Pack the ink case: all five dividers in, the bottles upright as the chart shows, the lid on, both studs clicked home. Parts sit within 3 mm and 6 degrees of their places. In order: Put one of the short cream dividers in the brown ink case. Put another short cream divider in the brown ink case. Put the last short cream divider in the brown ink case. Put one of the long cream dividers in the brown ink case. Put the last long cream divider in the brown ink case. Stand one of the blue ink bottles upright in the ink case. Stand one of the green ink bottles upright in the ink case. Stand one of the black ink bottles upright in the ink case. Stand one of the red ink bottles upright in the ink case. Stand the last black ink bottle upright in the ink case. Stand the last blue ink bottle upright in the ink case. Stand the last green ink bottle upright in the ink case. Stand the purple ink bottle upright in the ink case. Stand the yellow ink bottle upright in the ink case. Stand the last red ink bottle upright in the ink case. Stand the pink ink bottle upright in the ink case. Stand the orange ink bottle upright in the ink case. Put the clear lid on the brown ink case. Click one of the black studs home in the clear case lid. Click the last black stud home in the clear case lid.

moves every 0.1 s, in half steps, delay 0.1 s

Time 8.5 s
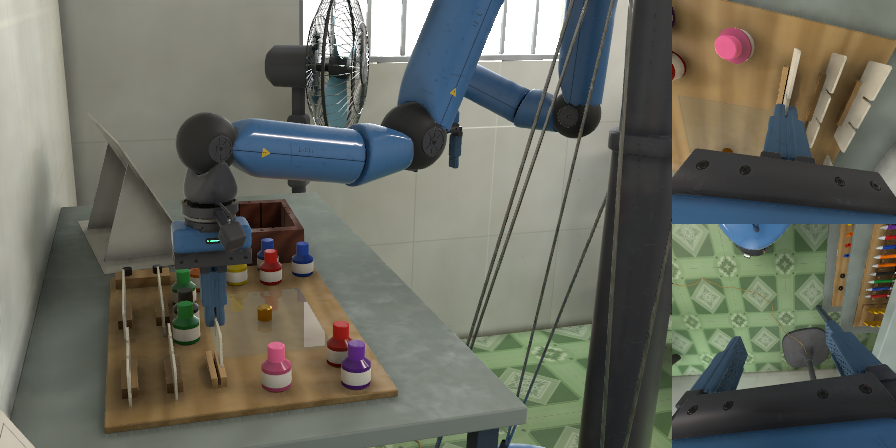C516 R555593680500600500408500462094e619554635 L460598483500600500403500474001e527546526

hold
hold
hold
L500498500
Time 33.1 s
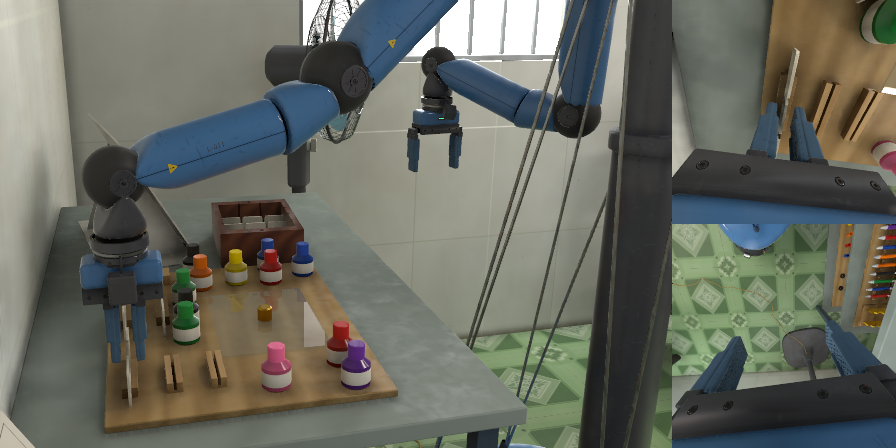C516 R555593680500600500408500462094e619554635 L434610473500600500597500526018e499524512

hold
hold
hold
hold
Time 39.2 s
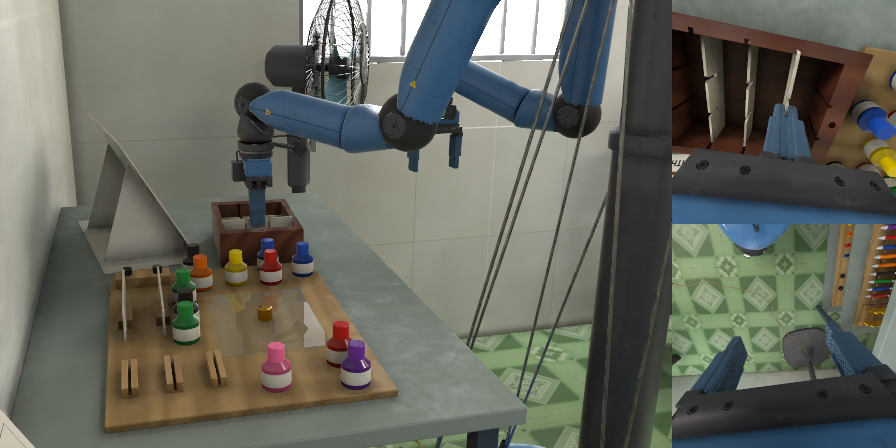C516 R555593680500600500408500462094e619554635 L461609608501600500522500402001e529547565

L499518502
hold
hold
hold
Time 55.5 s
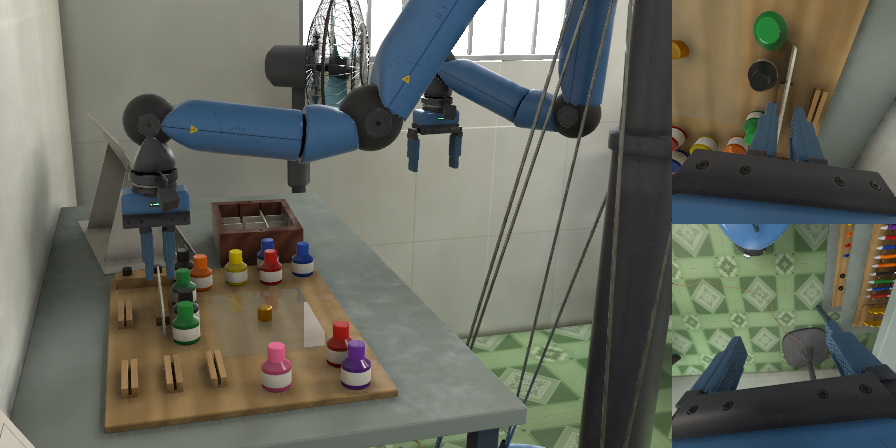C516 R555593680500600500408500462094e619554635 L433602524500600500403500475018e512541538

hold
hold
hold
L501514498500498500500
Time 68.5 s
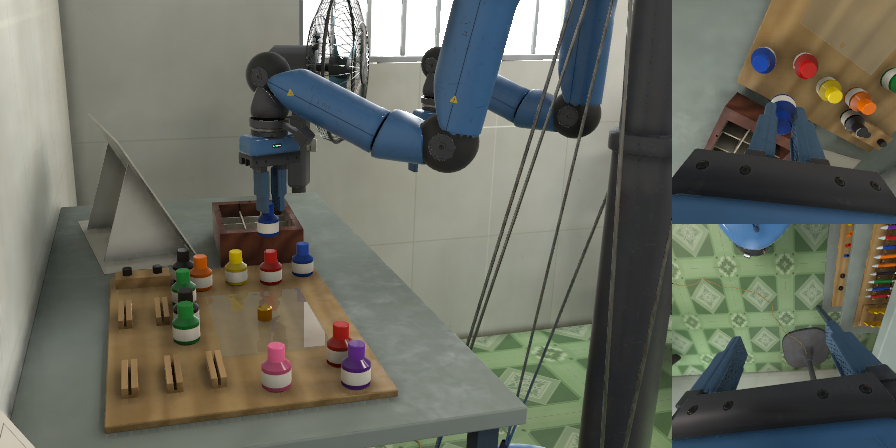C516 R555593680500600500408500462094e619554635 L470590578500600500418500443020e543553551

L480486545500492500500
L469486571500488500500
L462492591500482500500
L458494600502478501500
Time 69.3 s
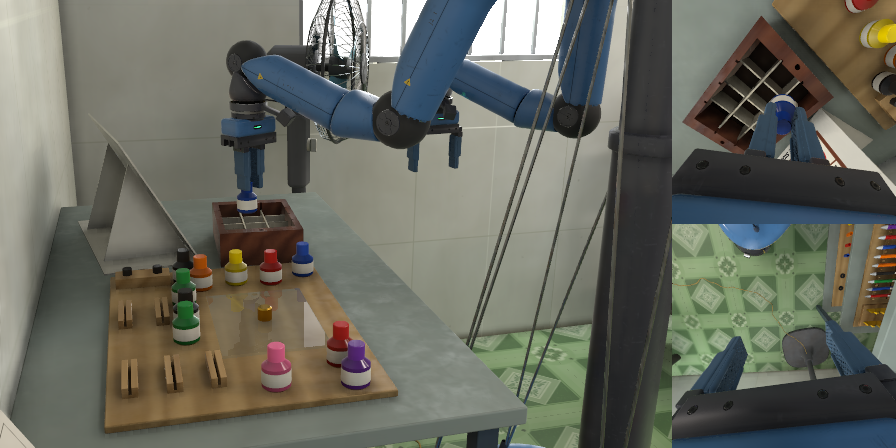C516 R555593680500600500408500462094e619554635 L456587611500600499434500425020e522543570

L465504588502482501500
L467506574502484501500
L472508561502488501500
L481512538502494501500
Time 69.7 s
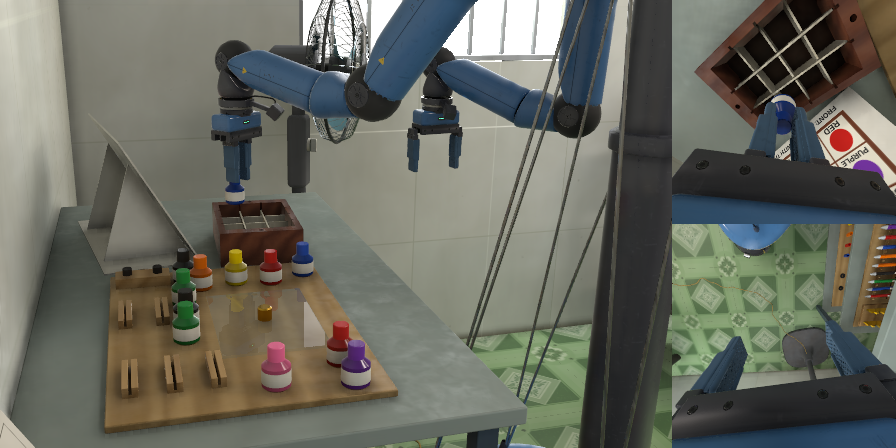C516 R555593680500600500408500462094e619554635 L448589629500600499445500417020e512534581

L490514517
L497510505
hold
hold
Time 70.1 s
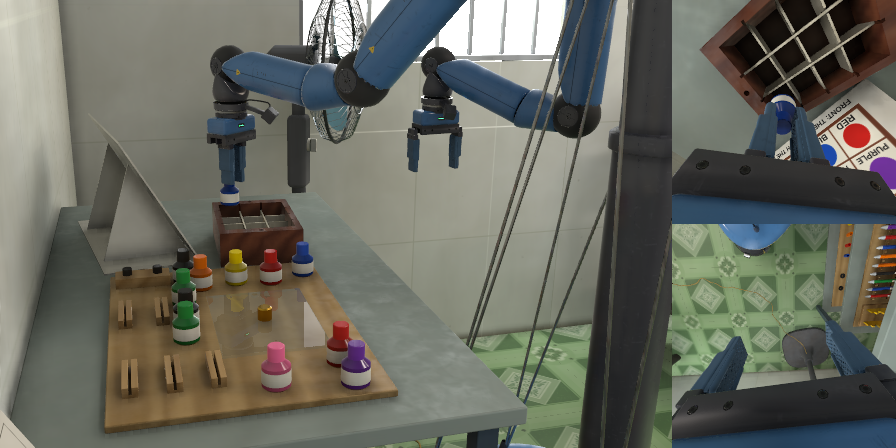C516 R555593680500600500408500462094e619554635 L446591633500600500446500416020e511532583

hold
L499502502
L499508502
L499518502
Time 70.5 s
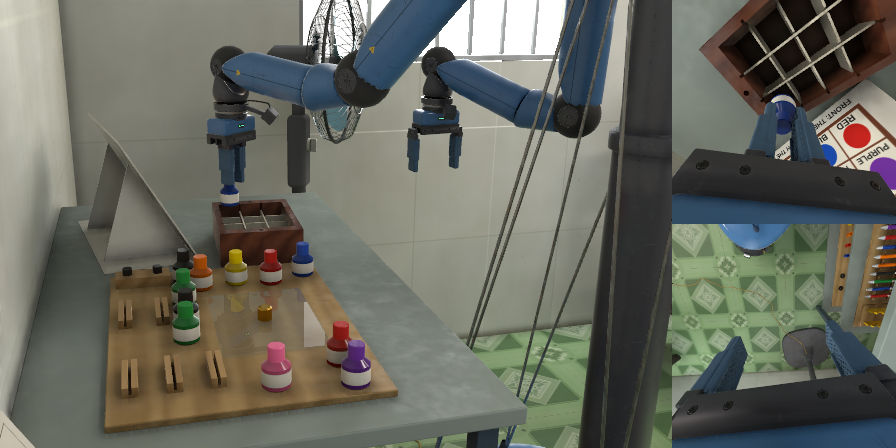C516 R555593680500600500408500462094e619554635 L446592633500600500446500416020e511532583

L500526500
L500532500
L501536498
L501540498
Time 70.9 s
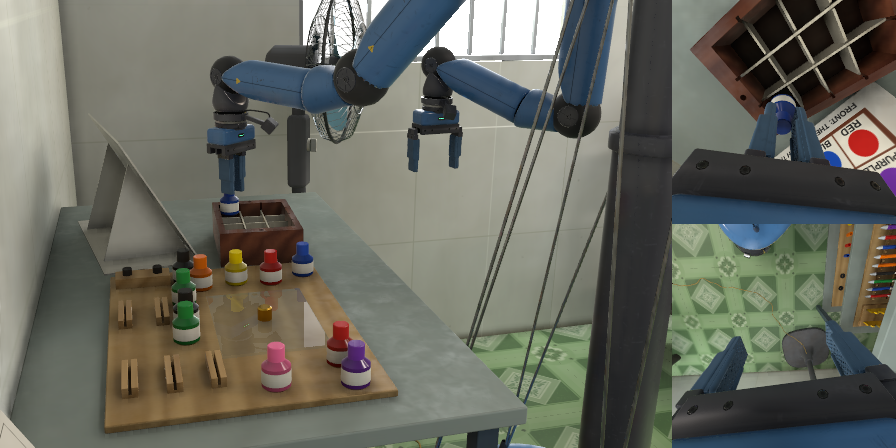C516 R555593680500600500408500462094e619554635 L446598633500600500446500416020e510531583

L498540499
L500532500
L501524498
L503512500
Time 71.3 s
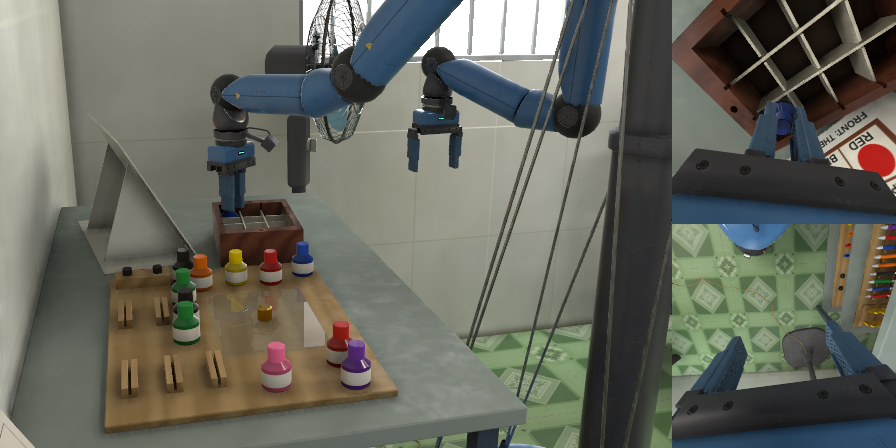C516 R555593680500600500408500462094e619554635 L446606633500600500446500416020e509530584

L501502498
hold
hold
L500500500
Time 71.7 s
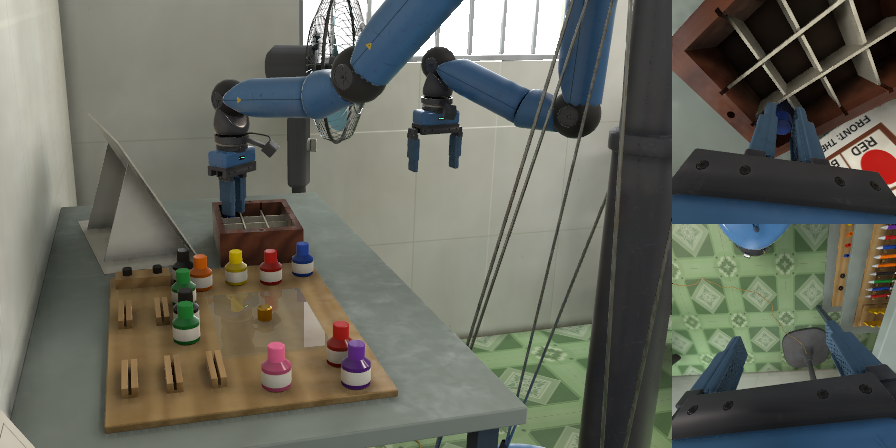C516 R555593680500600500408500462094e619554635 L446607633500600500446500416020e509530584

L500502503500500500514
L500502503500500500506
L500500500
hold
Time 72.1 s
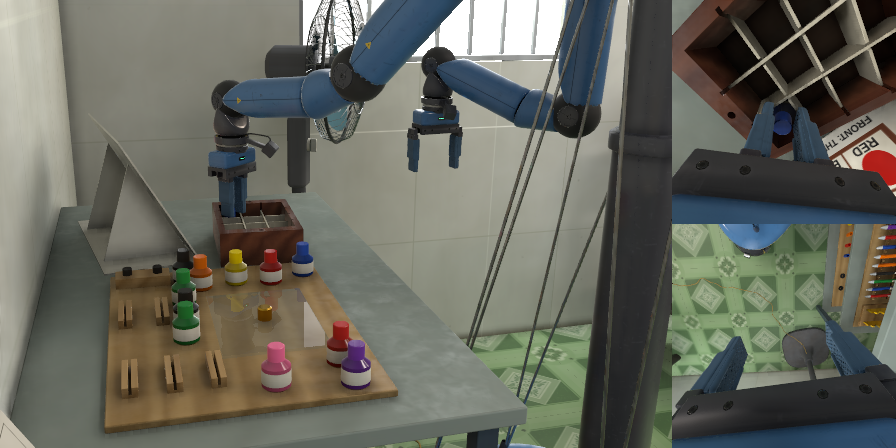C516 R555593680500600500408500462094e619554635 L446608633500600500446500416034e509530584

hold
hold
hold
hold
L500478500
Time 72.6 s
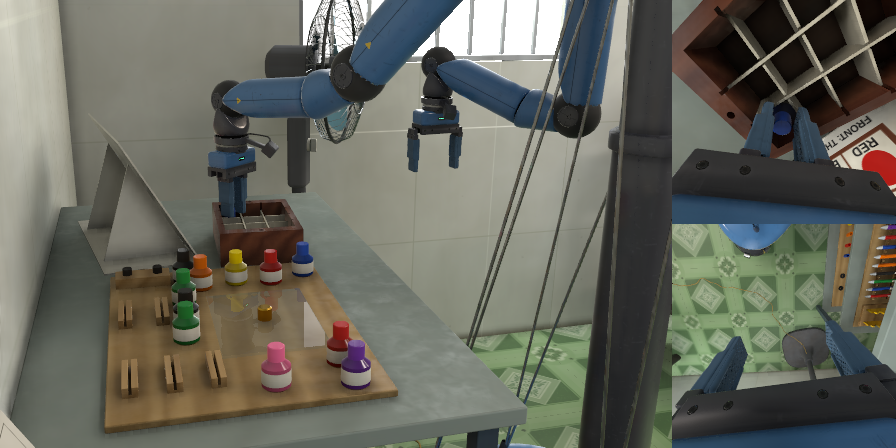C516 R555593680500600500408500462094e619554635 L446608633500600500446500416026e509530584

L501460496500498500500
L499460480500494500500
L497470459500490500500
L496480433500486500500
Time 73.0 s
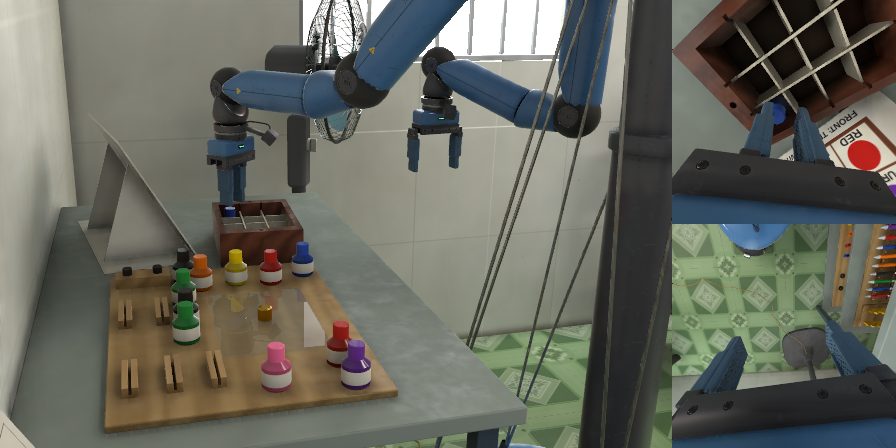C516 R555593680500600500408500462094e619554635 L446600629500600500449500414026e512534580

L495490411500480497511
L493496399500476497500
L491498398500474500500
L491500398499472502500
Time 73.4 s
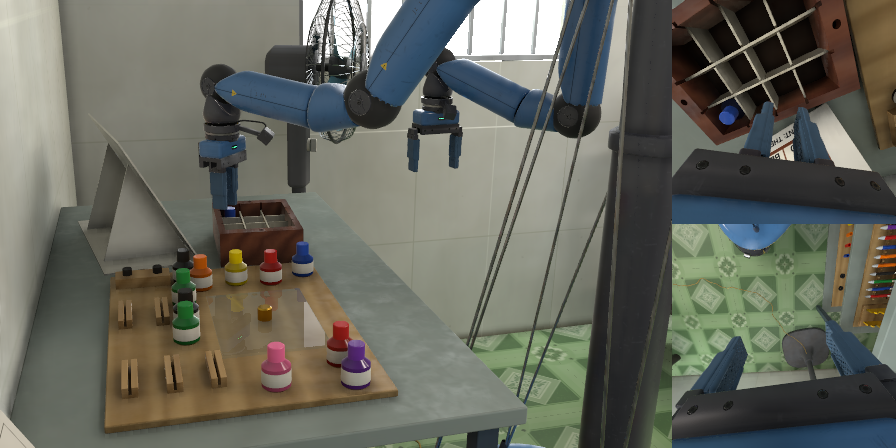C516 R555593680500600500408500462094e619554635 L444598607500600500465501406034e516541569

L491500398500472500500
L494498398498472499500
L495498396498472499500
L496500394500472500500
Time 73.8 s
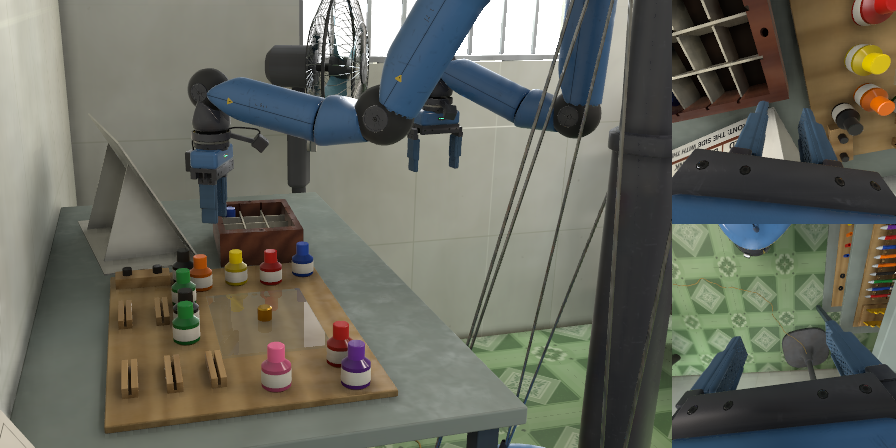C516 R555593680500600500408500462094e619554635 L443598584501600500486500401037e520545559

L495500393500472500500
L495500393498472499500
L492500394497474500500
L491502398497476500500
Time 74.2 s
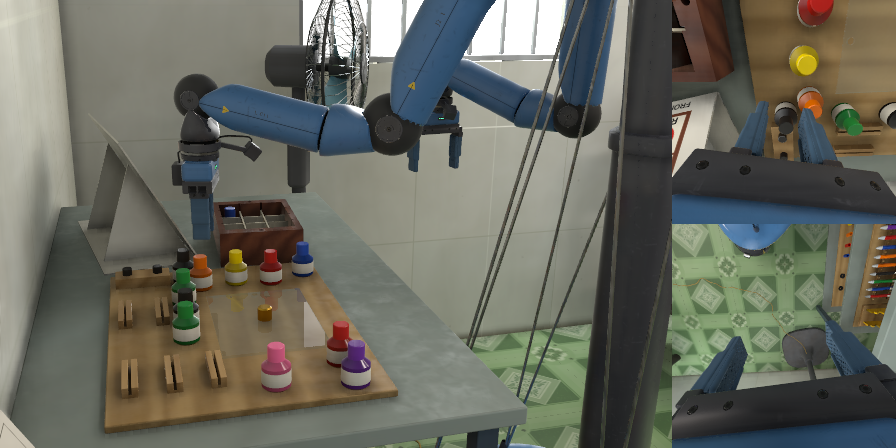C516 R555593680500600500408500462094e619554635 L441598561500600500507500400037e522546551

L491502403500478500500
L493502417500482500500
L496506433497488500500
L498514462497494500500
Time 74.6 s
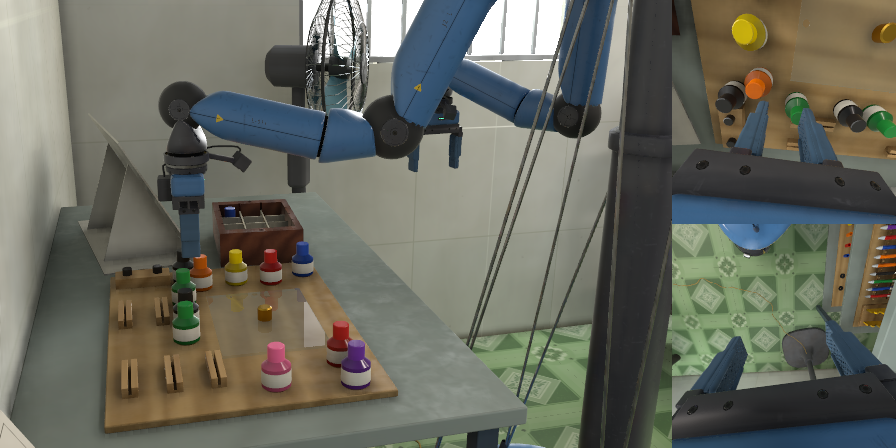C516 R555593680500600500408500462094e619554635 L440599542500600500521500402037e521546545

L499518484500498500500
L499512494
L500504500
hold
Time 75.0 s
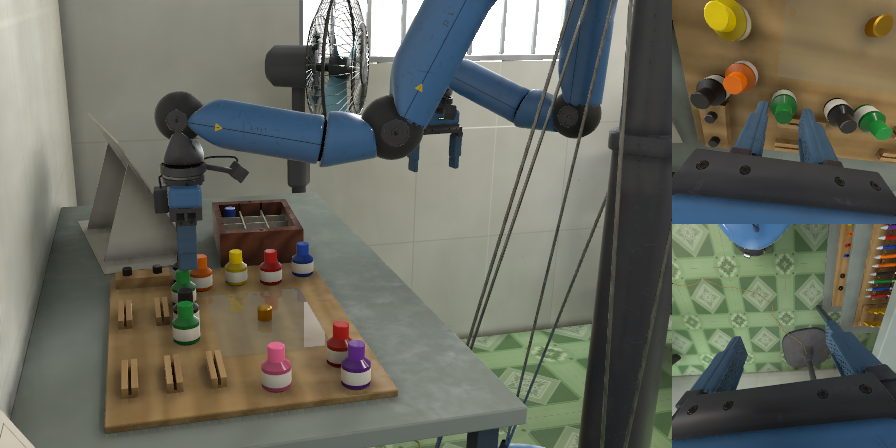C516 R555593680500600500408500462094e619554635 L440602540500600500522500402037e521546544

hold
L501510498
L501520498
L501522498
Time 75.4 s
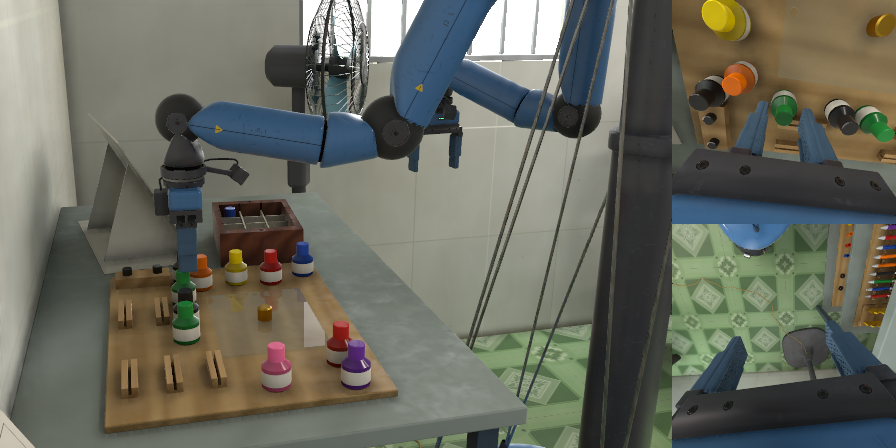C516 R555593680500600500408500462094e619554635 L440604539500600500521500402037e521546544

L501520498
L501512498
hold
hold
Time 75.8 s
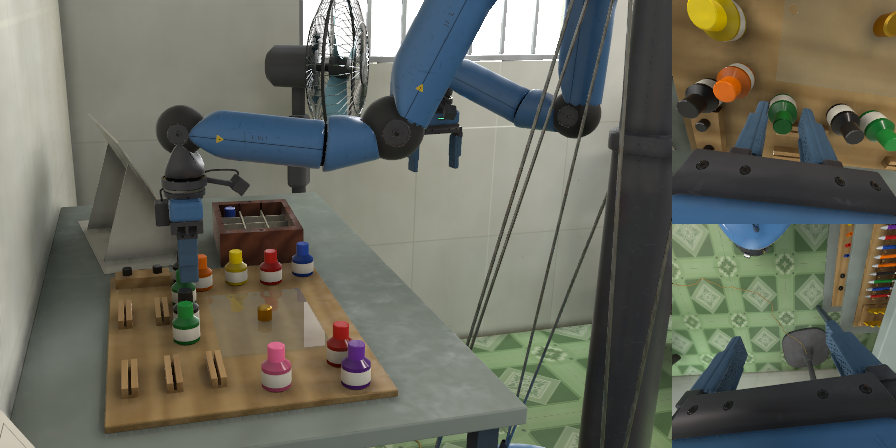C516 R555593680500600500408500462094e619554635 L440607539500600500521500402037e521546544

L502498501500500500463
hold
L500500500
hold
hold
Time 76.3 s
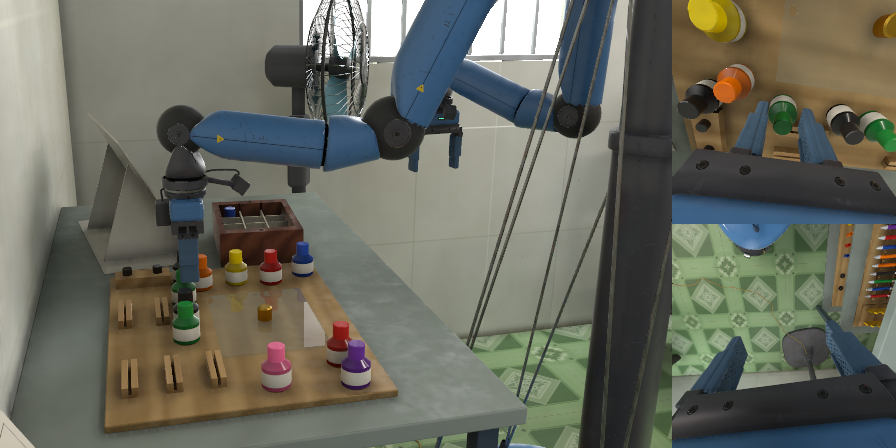C516 R555593680500600500408500462094e619554635 L440607539500600500521500402024e521546544

hold
L500496500
L500480500
L500462500
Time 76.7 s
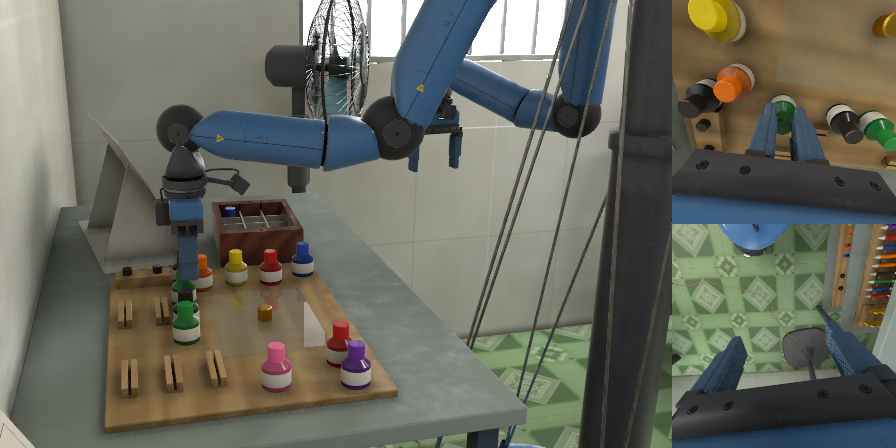C516 R555593680500600500408500462094e619554635 L440605539501600500521500402020e521546544

L503446500
L504436498
L503444500
L501460498
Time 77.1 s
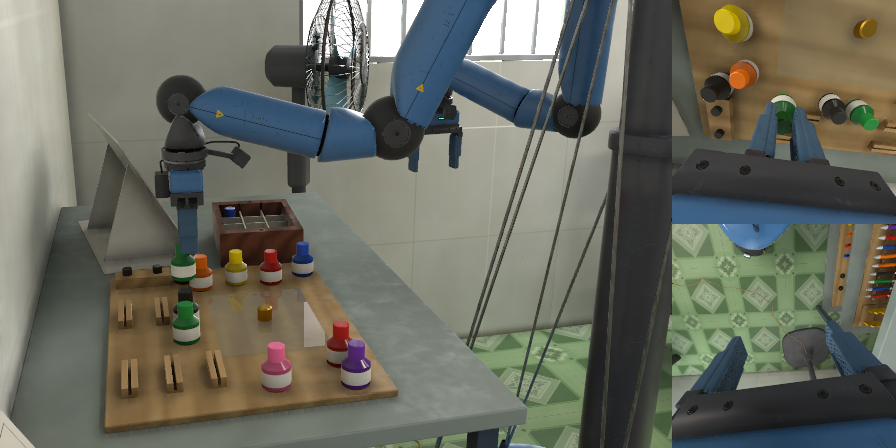C516 R555593680500600500408500462094e619554635 L440593539500600500521500402020e521546544

L501478498
hold
hold
hold
hold
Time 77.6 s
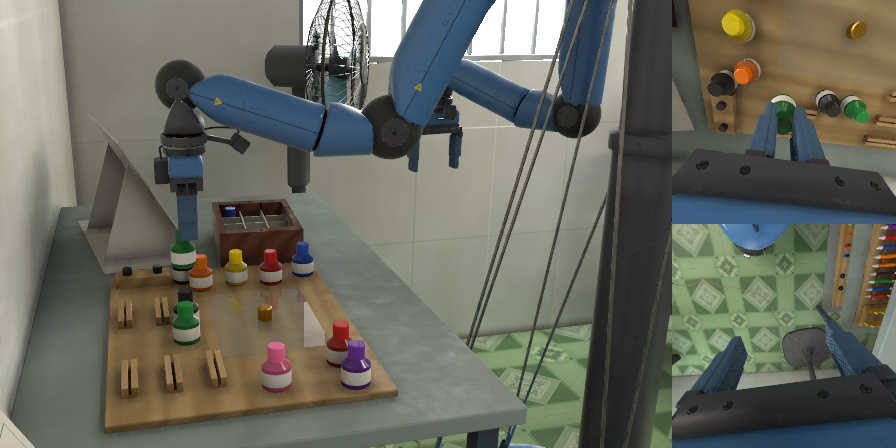C516 R555593680500600500408500462094e619554635 L441590539501600500521500402020e520546544

L505492521500492500500
L509484546500486500500
L513486571500478500500
L518492589500470500500
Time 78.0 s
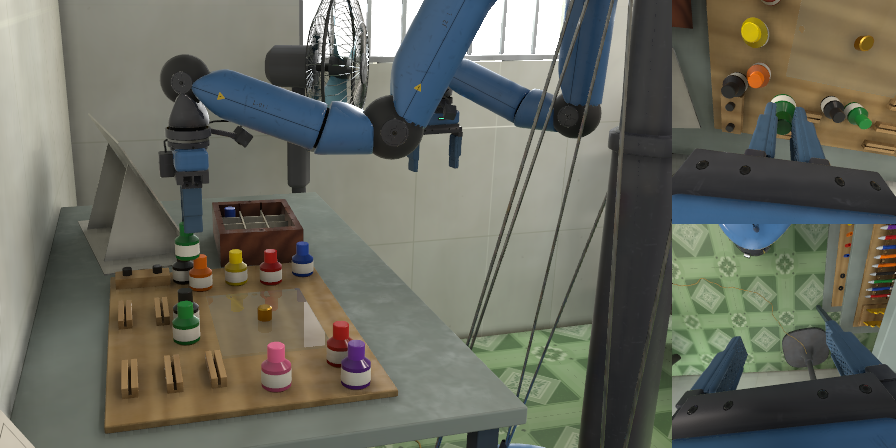C516 R555593680500600500408500462094e619554635 L442588548500600500531500405020e521546547

L522496594500466500500
L521498591500464500500
L520502590500464500500
L518504592503464500500
